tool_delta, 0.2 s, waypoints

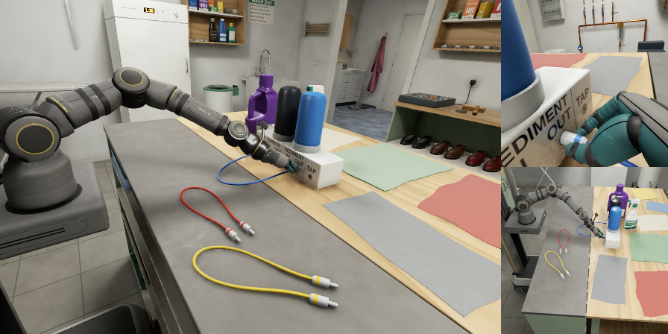R 154 352 747, 63 64 44, 58 0 -82, 2, tips 15 29 104, 13 51 106, 6 38 52. Base. Camera 1248, 2 42 91, 100 -5 0

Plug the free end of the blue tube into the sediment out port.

R501500501500500500501t501499500i503502500m500500500 B500500500
